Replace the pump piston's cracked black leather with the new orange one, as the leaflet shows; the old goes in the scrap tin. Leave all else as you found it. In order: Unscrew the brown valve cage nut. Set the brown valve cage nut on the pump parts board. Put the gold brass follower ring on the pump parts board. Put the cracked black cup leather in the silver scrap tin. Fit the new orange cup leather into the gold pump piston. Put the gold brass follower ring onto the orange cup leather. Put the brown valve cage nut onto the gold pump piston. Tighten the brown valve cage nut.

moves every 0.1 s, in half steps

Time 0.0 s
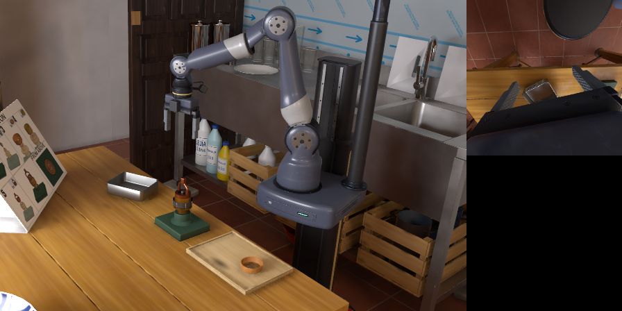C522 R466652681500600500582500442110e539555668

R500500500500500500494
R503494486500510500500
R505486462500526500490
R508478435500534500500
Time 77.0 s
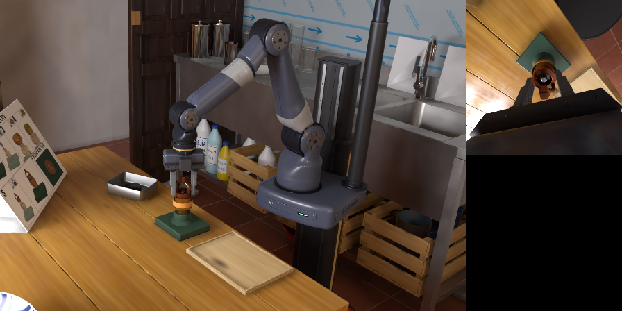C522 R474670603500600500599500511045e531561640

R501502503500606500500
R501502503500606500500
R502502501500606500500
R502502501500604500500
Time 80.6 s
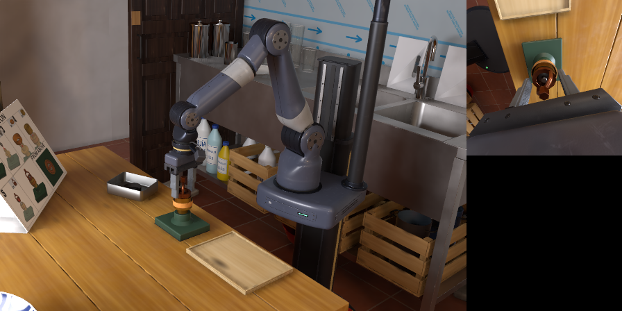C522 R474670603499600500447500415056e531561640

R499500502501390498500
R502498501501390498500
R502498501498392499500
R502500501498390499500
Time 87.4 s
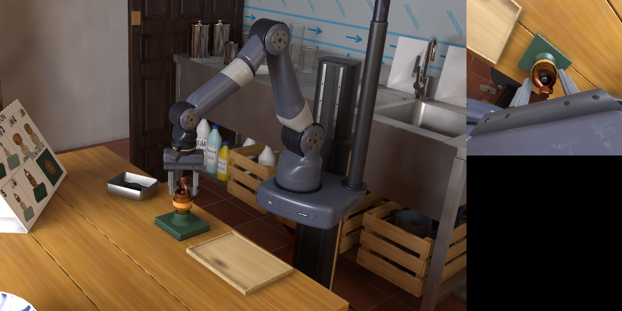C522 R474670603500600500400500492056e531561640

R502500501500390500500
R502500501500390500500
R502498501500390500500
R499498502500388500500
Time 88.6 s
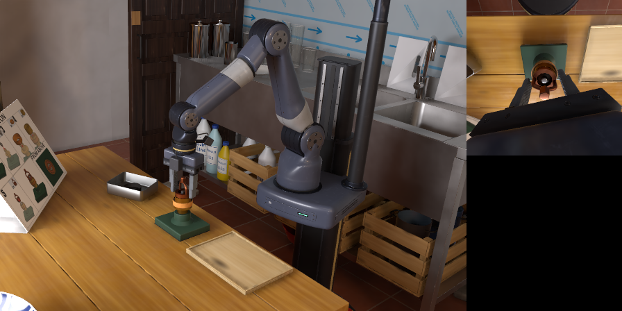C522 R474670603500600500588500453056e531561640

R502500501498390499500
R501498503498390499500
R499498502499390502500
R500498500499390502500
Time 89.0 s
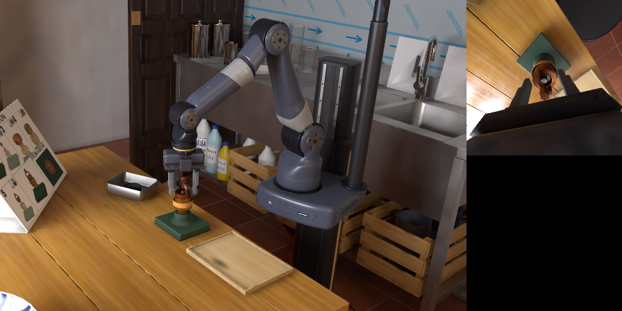C522 R474670604500600500594500533056e531561640

R502500501500390500500
R502500501500390500500
R500500500500390500500
R500498500500390500500
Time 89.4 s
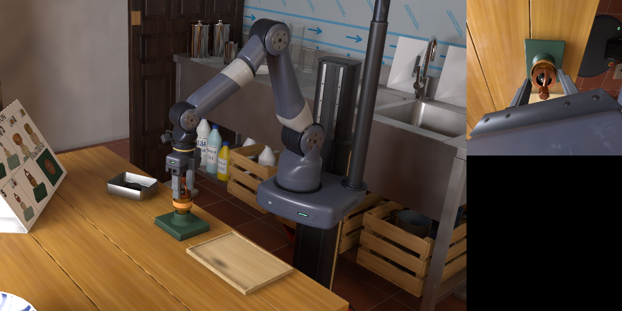C522 R474670603500600500540500592056e531561640

R499498502500390500500
R501498503500390500500
R502500501498414499500
R502500501498458499500
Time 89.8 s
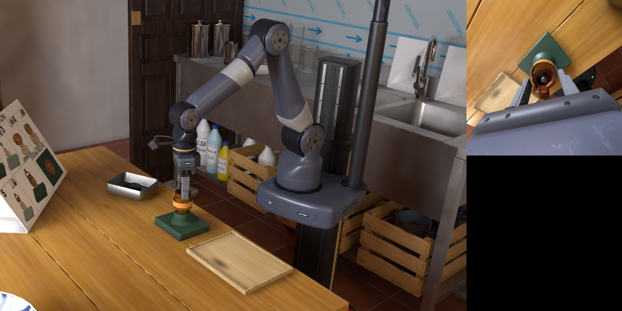C522 R474670603501600500473500596056e531561640

R499500502499490502500
hold
R502498501500500500480
hold
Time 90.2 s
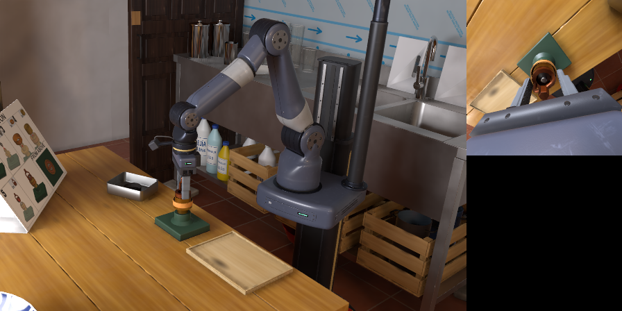C522 R474670604500600500472500596049e531561640

hold
hold
hold
hold
R499500502500524500500
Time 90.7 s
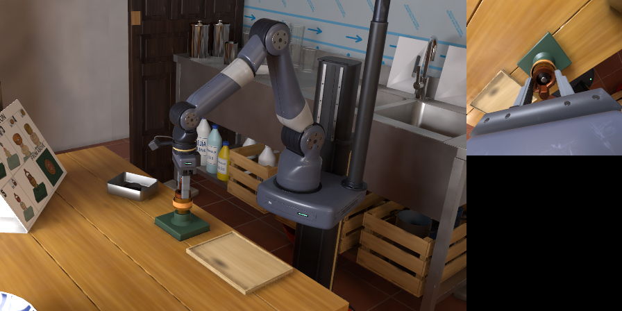C522 R474670603500600500474500596045e531561640

R499500502500568500500
R499500502500600500500
R499500502500612500500
R499500502500610500500
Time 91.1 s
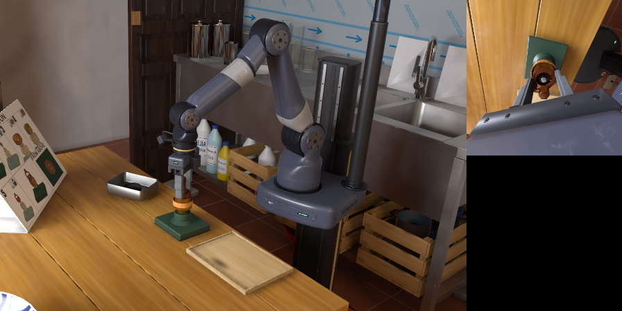C522 R474670603500600500544500590045e531561640

R499500502500612500500
R499500502500612500500
R501500503500610500500
R501500503500610500500
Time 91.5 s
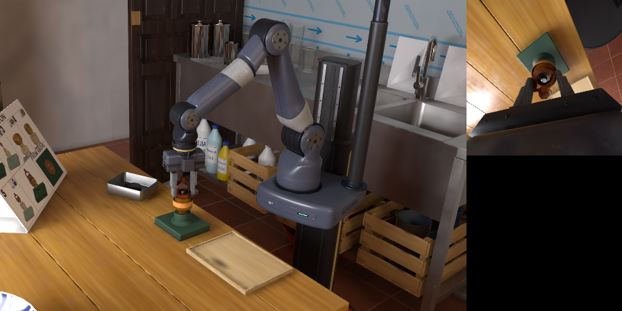C522 R474670603500600500592500539045e531561640

R501500503501612498500
R501500503501612498500
R501500503501612498500
R501500503501610498500
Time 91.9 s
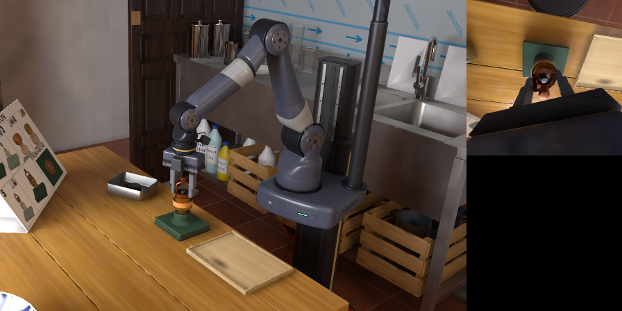C522 R474670603500600500591500459045e531561640

R501500503501610498500
R503500504501610498500
R503500504500612500500
R503500504500610500500
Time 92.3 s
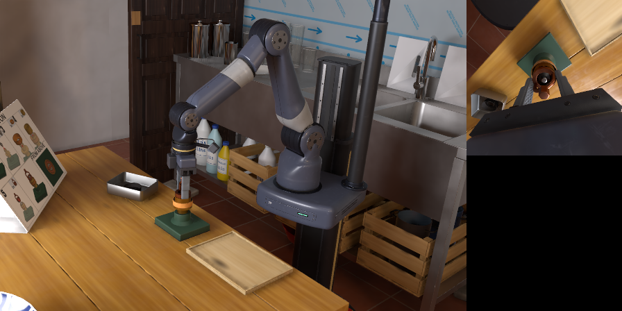C522 R474671603500600500531500405045e531561640

R504500502500608500500
R504500502500608500500
R502500501500610500500
R502500501500610500500
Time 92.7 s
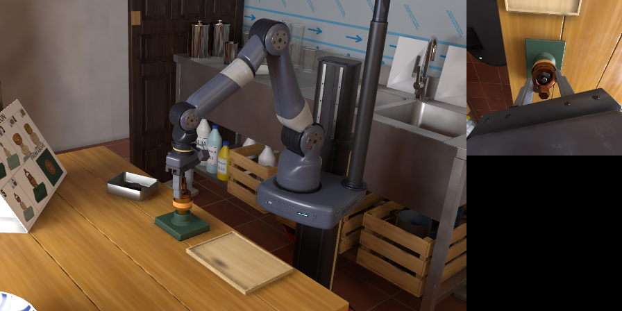C522 R474671604500600500443500418045e531561640

R502500501498610499500
R502500501498612499500
R502500501500610500500
R502500501500610500500
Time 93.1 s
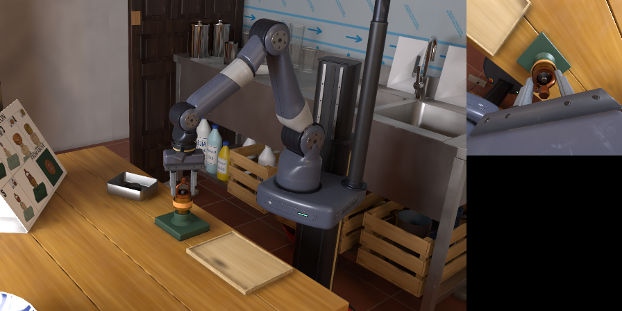C522 R474671604500600500401500486045e531561640

R502500501500610500500
R502500501500610500500
R500500500500610500500
R500500500500586500500
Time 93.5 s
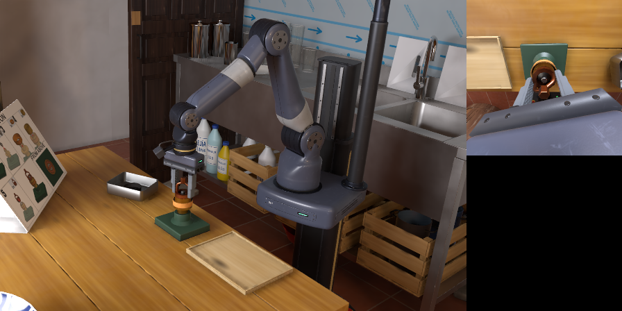C522 R474671604500600500421500561045e531561640

R500500500500544500500
hold
hold
R500500500500498500514
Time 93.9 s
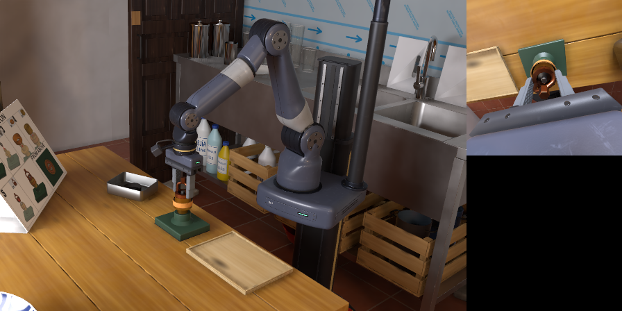C522 R474671604500600500428500569045e531561640

R500500500500500500511
R500500500500500500500
hold
R501498503500492500500
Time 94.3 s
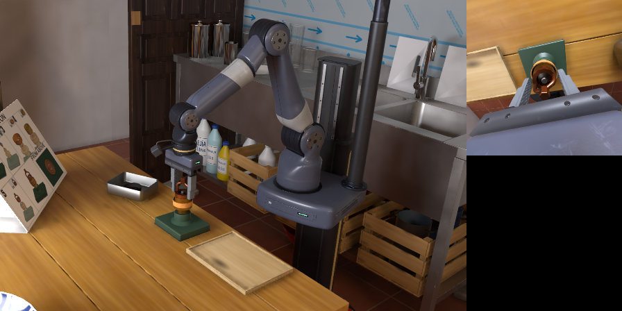C522 R474671603500600500427500569056e531561640

R501498503500454500500
R502498501500414500500
R500500500500396500500
R500500500500392500500
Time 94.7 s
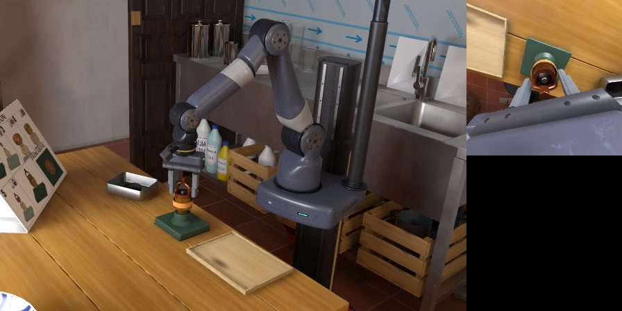C522 R474671603500600500403500523056e531561640

R499500502498392499500
R502498501498390499500
R502498501500392500500
R502498501500390500500
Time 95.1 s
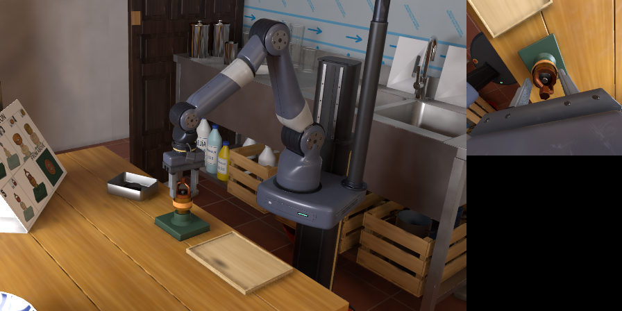C522 R475671603500600500422500437056e531561640

R499500502500390500500
R499500502500392500500
R500500500500392500500
R502498501500390500500
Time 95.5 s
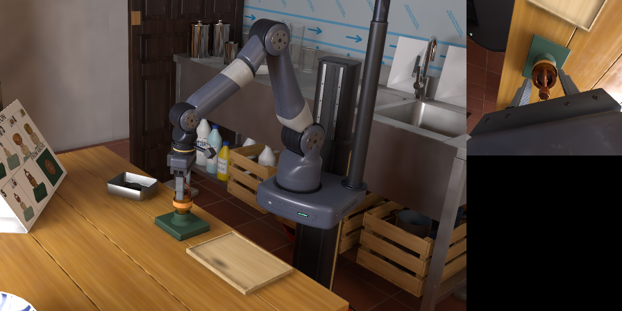C522 R474671603500600500493500400056e530561640

R502498501498390499500
R499500502498392499500
R499500502500390500500
R500500500500390500500
